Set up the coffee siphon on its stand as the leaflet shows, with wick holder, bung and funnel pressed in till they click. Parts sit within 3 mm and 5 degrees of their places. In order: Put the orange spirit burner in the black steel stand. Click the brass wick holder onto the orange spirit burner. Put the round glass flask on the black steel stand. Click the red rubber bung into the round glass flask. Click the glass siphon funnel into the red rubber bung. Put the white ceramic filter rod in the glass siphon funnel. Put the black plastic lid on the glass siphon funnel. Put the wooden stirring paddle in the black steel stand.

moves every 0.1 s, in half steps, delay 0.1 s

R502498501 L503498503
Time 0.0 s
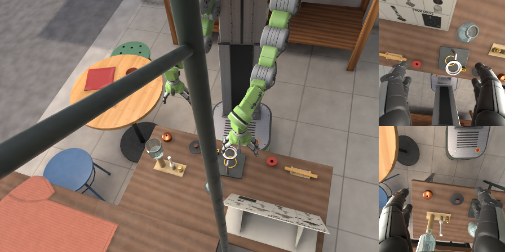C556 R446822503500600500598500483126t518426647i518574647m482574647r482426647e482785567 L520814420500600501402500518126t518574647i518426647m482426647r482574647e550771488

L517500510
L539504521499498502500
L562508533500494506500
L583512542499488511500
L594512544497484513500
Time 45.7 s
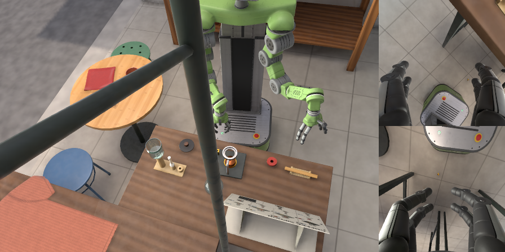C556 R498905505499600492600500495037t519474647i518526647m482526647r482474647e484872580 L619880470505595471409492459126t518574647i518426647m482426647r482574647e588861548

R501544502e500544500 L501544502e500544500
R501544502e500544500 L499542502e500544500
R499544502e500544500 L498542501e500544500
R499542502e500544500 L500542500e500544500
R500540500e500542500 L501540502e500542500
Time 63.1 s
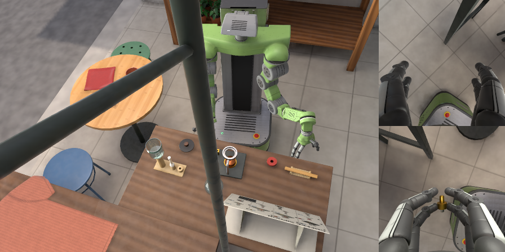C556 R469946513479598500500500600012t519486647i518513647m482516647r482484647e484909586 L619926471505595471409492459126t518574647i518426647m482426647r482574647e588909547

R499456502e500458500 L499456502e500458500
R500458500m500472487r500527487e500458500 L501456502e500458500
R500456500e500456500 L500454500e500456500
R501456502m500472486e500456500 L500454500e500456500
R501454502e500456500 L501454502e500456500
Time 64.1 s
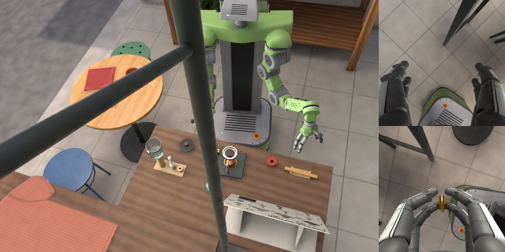C556 R469923513479598500500500600012t519486647i518513647m482516647r482484647e484886586 L619903471505595471409492459126t518574647i518426647m482426647r482574647e588885547

R501458502m500470485r500529486e500458500 L500456500e500458500
R501458502e500458500 L499456502e500458500
R501458502e500458500 L499458502e500458500
R499458502r500529485e500458500 L501458502e500458500
R498460501m500469484r500530485e500460500 L501458502e500460500
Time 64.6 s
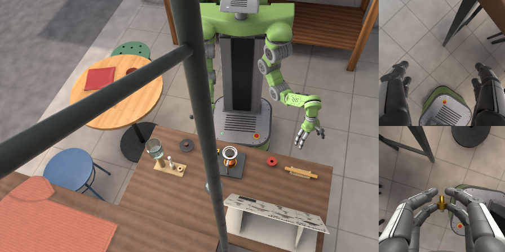C556 R469912513479598500500500600012t519486647i518513647m482516647r482484647e484875587 L619892470505595471409492459126t518574647i518426647m482426647r482574647e588874547

R500462500e500462500 L501462502e500462500
R501468502e500466500 L500468500e499466502
R501474502e501470502 L499474502e497470505
R501480502e501478502 L499480502e499478502
R498488501r500531484e499488502 L501488502e500488500
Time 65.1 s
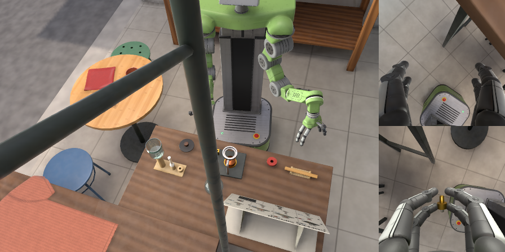C556 R469903513479598500500500600012t519486647i518513647m482516647r482484647e484865587 L619883470505595471409492459126t518574647i518426647m482426647r482574647e588864547

R498494501m500468483 L500494500
hold
hold
R501498502
R501494502m500467483r500532484e499496502 L499494502e499496502
R501484502e499486502 L499484502e499486502
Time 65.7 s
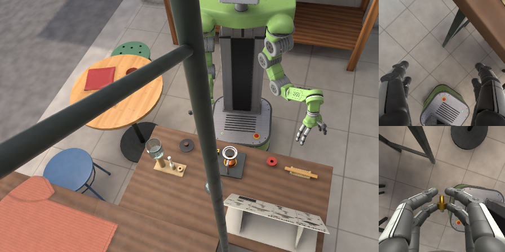C556 R469901513479598500500500600012t519486647i518513647m482516647r482484647e484863587 L619881470505595471409492459126t518574647i518426647m482426647r482574647e588863547

R501472502m500467482r500532483e500476500 L501470502e500474500
R501460502e499466498 L501458502e501466496
R498454501m500467482r500533483e499460498 L501454502e501462496
R499458502e499460498 L501458502e500460500
R501460502r500533482e500462500 L501460502e500460500
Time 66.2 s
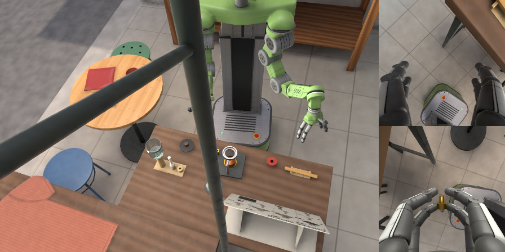C556 R469893513479598500500500600012t519486647i518513647m482515647r482484647e484856587 L619873470505595471409492459126t518574647i518426647m482426647r482574647e588856547

R501460502e500462500 L499460502e500462500
R500462500m500466482e500462500 L499460502e500464500
R499464502m500466481r500534482e500464500 L501464502e500464500
R501464502e500464500 L500464500e500464500
R501460502r500534481e500462500 L501460502e500462500
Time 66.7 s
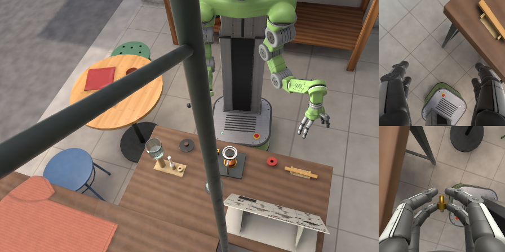C556 R469883513479598500500500600012t519486647i518513647m482515647r482484647e484846587 L619863470505595471409492459126t518574647i518426647m482426647r482574647e588846547

R501460502e500460500 L499458502e500460500
R499460502r500535481e500460500 L499458502e500460500
R499462502e500462500 L499460502e500462500
R500462500m500465481e500462500 L501462502e500464500
R500460500m500465480r500535480e500462500 L501462502e500462500
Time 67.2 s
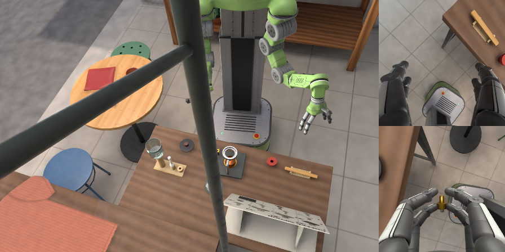C556 R469873513479598500500500600012t519486647i518513647m482515647r482484647e484836587 L619853470505595471409492459126t518574647i518426647m482426647r482574647e588835547

R501460502e500462500 L501460502e500462500
R499468502e501466502 L501468502e501466502
R499480502e499474504 L501480502e497474505
L499492502e499488502
Rr500536480
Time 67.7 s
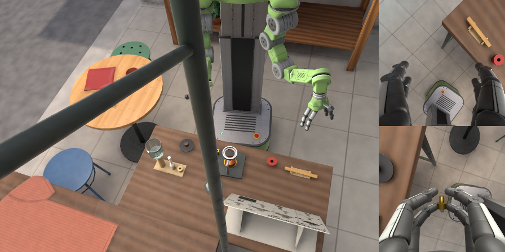C556 R469864513479598500500500600012t519486647i518513647m482515647r482484647e484827587 L620845470505595471409492459126t518574647i518426647m482426647r482574647e588826547

Re500500500 Le500500500
hold
R501498502
hold
Rm500465479r500536479
B501498500
B503497500
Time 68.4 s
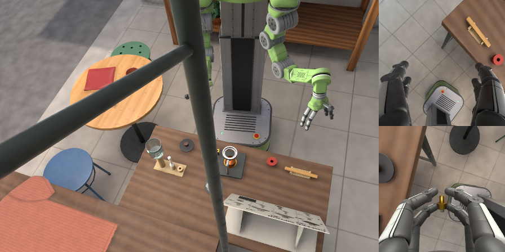C556 R469864513479598500500500600012t519486647i518513647m482515647r482484647e484826587 L619844470505595471409492459126t518574647i518426647m482426647r482574647e588826547

B504496500
B504496500
B504495500
B505494500
B506493500
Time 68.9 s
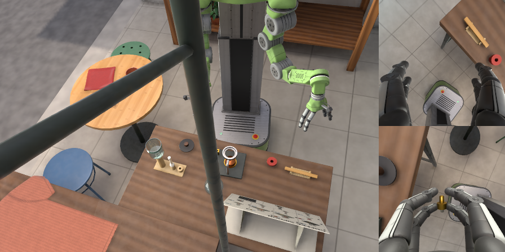C556 R467864512479598500500500600012t519486647i518513647m482515647r482484647e482826585 L617844469505595471409492459126t518574647i518426647m482426647r482574647e586826546

B507493500
L498498501 B507493500
B507492500
B507492500
B507492500
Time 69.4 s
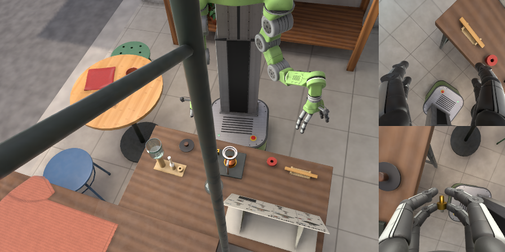C556 R462864509479598500500500600012t519486647i518513647m482515647r482484647e477826583 L613844466505595471409492459126t518574647i518426647m482426647r482574647e581826543

B507492500
Rm500465480 B506492500
B506493500
B506493501
B506494501
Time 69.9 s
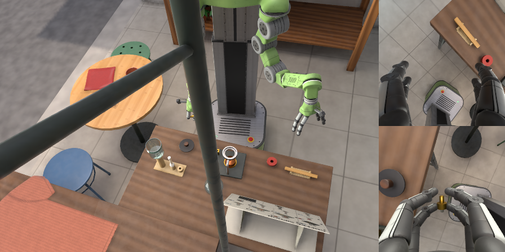C556 R457864506479598500500500600012t519486647i518513647m482515647r482484647e473826580 L608844463505595471409492459126t518574647i518426647m482426647r482574647e577826541

B505494500
B505495499
B504496500
B503497500
hold
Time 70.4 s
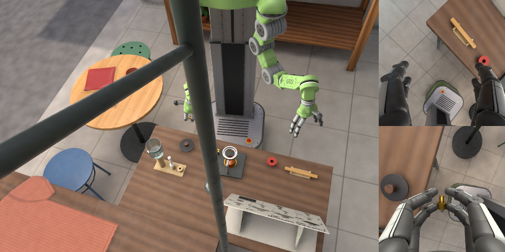C556 R454864504479598500500500600012t519486647i518513647m482515647r482484647e469826578 L604844461505595471409492459126t518574647i518426647m482426647r482574647e573826538

B501499500
hold
B501499500
B501498500
B502497500
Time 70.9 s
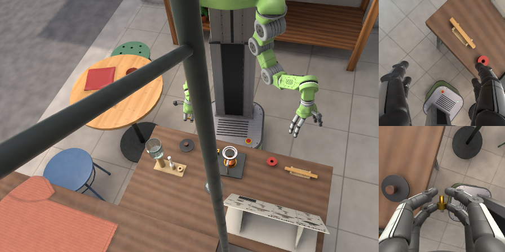C556 R453864504479598500500500600012t519486647i518513647m482515647r482484647e468826577 L604844461505595471409492458126t518574647i518426647m482426647r482574647e573826538

B503496500
B504495500
B505495500
B506494500
B506493500
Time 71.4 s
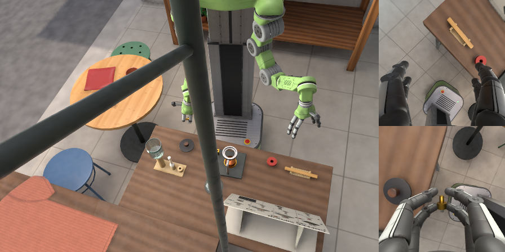C556 R451864502479598500500500600012t519486647i518513647m482515647r482484647e466826576 L601844460505595471409492459126t518574647i518426647m482426647r482574647e570826537

B506493500
B507493500
B507492500
B507492500
B507492500
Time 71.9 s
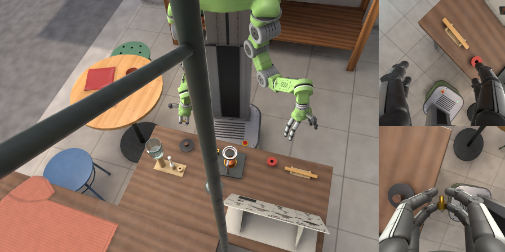C556 R447864500479598500500500600012t519486647i518513647m482515647r482484647e462826573 L597844457505595471409492458126t518574647i518426647m482426647r482574647e566826534

B507492500
B507492500
B506493500
B506493500
B505494500
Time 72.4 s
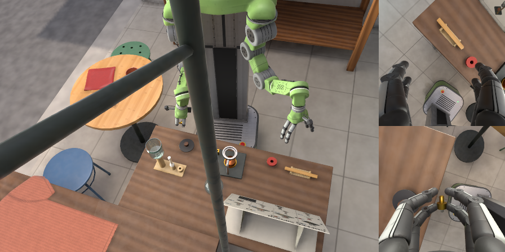C556 R442864497479598500500500600012t519486647i518513647m482515647r482484647e457826570 L592844454505595471409492458126t518574647i518426647m482426647r482574647e561826531

B505495501
B504495500
B504496500
B503497500
hold
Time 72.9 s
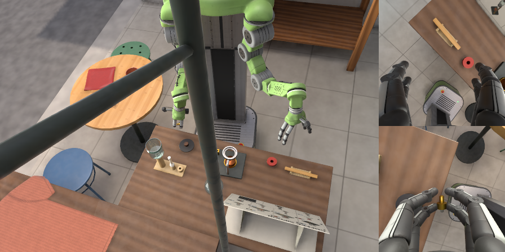C556 R439864495479598500500500600012t519486647i518513647m482515647r482484647e454826568 L589844452505595471409492458126t518574647i518426647m482426647r482574647e558826529

hold
B503496500
B511487500
B518480500
B518480500
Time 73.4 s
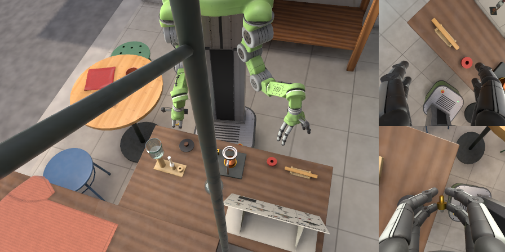C556 R437864494478598500500500600012t519486647i518513647m482515647r482484647e451826567 L587844451505595470409491458126t518574647i518426647m482426647r482574647e555826527

B511488500
hold
hold
hold
hold
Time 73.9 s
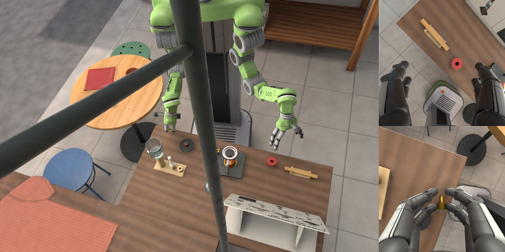C556 R429864489479598500500500600012t519486647i518513647m482515647r482484647e444826563 L579844446506595471409493458126t518574647i518426647m482426647r482574647e548826523

hold
hold
hold
hold
hold
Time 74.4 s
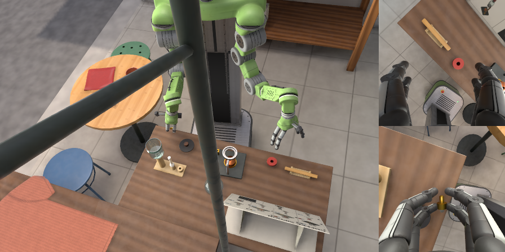C556 R429864489479598500500500600012t519486647i518513647m482515647r482484647e444826563 L580844446505595471409492458126t518574647i518426647m482426647r482574647e549826523

hold
hold
hold
R485504481
R469510463501500502500
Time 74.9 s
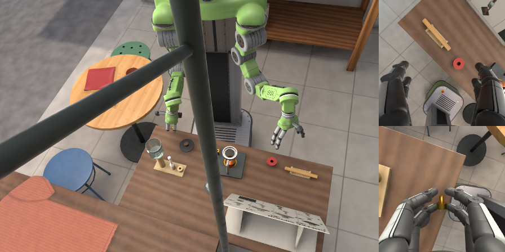C556 R429864489479598500500500600012t519486647i518513647m482515647r482484647e444826563 L580844447505595471409492458126t518574647i518426647m482426647r482574647e549826523

R465512451499500504500
R464512449499500504500
R466518451499500504500
R470524456498500507500
R478530471
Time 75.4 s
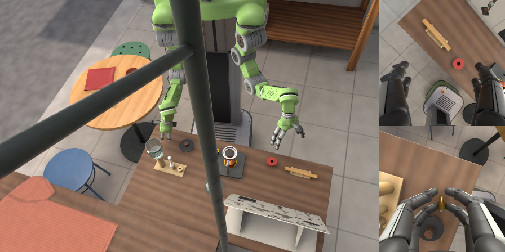C556 R421868477477597501500499600012t519486647i518513647m482515647r482484647e444829550 L580844446505595471409492458126t518574647i518426647m482426647r482574647e549826523

R488534487497500505500
R497530497
R500522500
R500514500
R500512500
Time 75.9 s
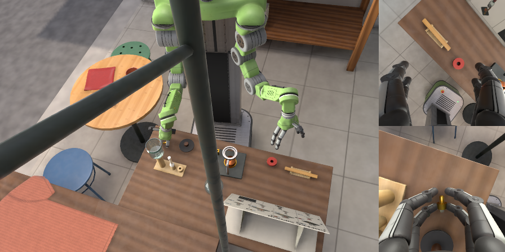C556 R418876472473596500500500600012t519486647i518513647m482515647r482484647e443832548 L580844447505595471409492458126t518574647i518426647m482426647r482574647e549826524

hold
Rt500498500i500503500m500467481r500534480
R499498502t500492499i500509500m500473483r500528482
Rt500491500i500509500m500476484r500525484
Ri500507500m500477485r500523485
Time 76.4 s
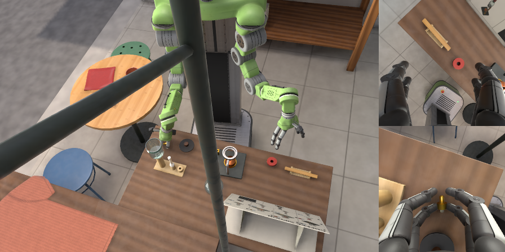C556 R418878472473596500500500600018t519483647i518517647m482515646r482484646e443832548 L580844446505595471409492458126t518574647i518426647m482426647r482574647e549826523

Rm500478487r500522487
Rm500480489r500521489
Rm500481491r500520490
Rm500483492r500519491
Rm500484493r500517492
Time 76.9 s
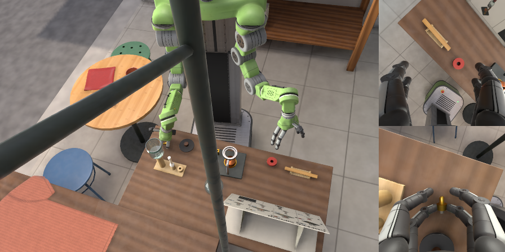C556 R418878472473596500500500600031t519476647i518523647m482516643r482484644e443832548 L580844446505595471409492458126t518574647i518426647m482426647r482574647e549826523

Rm500485494r500516493
Rm500486495r500515494
Rm500488496r500514494
Rm500489497r500512495
Rm500490497r500511496
R499498502m500491498r500510497
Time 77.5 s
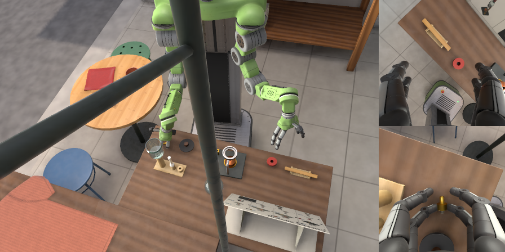C556 R418878472473596500500500600031t519476647i518523647m482517644r482484644e443832548 L580844446505595471409492458126t518574647i518426647m482426647r482574647e549826523

Rm500492498r500508498
Rm500493499r500507498
Rm500495499r500506499
Rm500496499r500504499
Rm500497499r500503499
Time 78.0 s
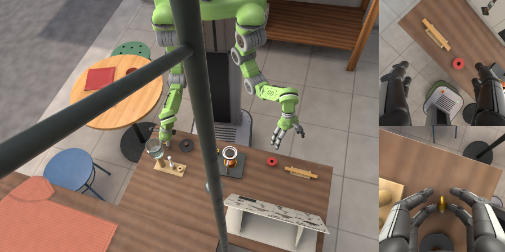C556 R417878472473596500500500600031t519476647i518523647m482517646r482484645e443832548 L580844446505595471409492458126t518574647i518426647m482426647r482574647e549826523

Rm500498499r500502499
Rm500499499r500501500
Rm500500499r500499500
Rm500501500r500498500
Rm500502501
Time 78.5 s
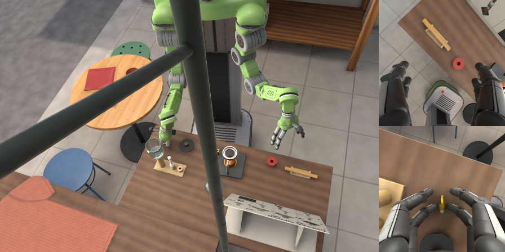C556 R417878472473596500500500600031t519476647i518523647m482518645r482482645e443832548 L580844446505595471409492458126t518574647i518426647m482426647r482574647e549826523

Rm500503501r500497501
Rm500504501r500496501
Rm500504501r500496501
hold
hold
hold
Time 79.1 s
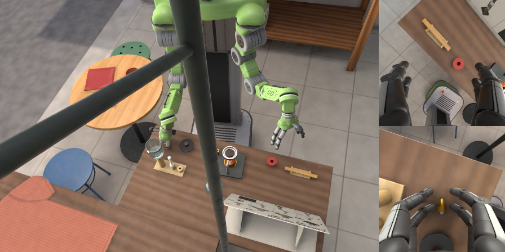C556 R417878472473596500500500600031t519476647i518523647m482523647r482477646e443832548 L580844446505595471409492458126t518574647i518426647m482426647r482574647e549826523

hold
R502498501501500510500 L479506499501508498500
R505496503502500522500e502502499 L460514496505516497500e486494510
R507496502501500529500 L451516496505520497500
R509498502500500533500 L451512496505520497500
R511498503499500535500 L455512495503518497500
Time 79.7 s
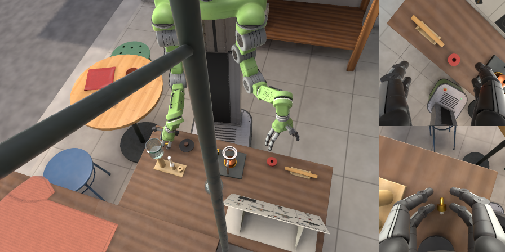C556 R418877472458591501500499600031t519476647i518523647m482523647r482477646e444833548 L572847446504596473405496469126t518574647i518426647m482426647r482574647e547825525

R511498503499502535500 L462512496503516497500
R509500502501502535500 L477508498
R508500500501500535500 L492500500500504500500
R511500501501500535500
R509502504501500535500
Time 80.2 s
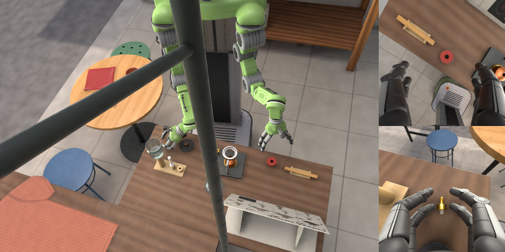C556 R420876472430572501501499600031t519476647i518523647m482523647r482477646e446833547 L565849444504597475402498478126t518574647i518426647m482426647r482574647e545825526

R509502502501500535500
R509504502500500533500
R506504500499502527500
R504502501499502519500
R502500501501500510500
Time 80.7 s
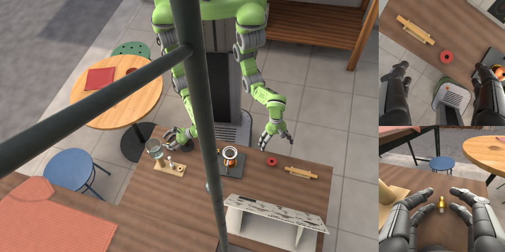C556 R422876472413549502502499600031t519476647i518523647m482523647r482477646e449834543 L566849445504597475402498478126t518574647i518426647m482426647r482574647e545825526

hold
hold
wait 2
R501500502499500498500
R500502500
hold
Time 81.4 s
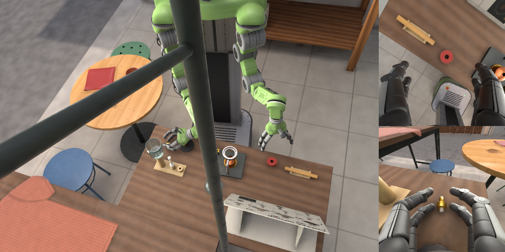C556 R422876472412547502502499600031t519476647i518523647m482523647r482477646e450834542 L566849445504597475402498478126t518574647i518426647m482426647r482574647e545825526

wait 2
Rt500506500i500495500m500495500r500504500
hold
Rt500506500i500495500m500494500r500504500
Rt500505500i500495500m500494500r500504500
Ri500495500r500504500
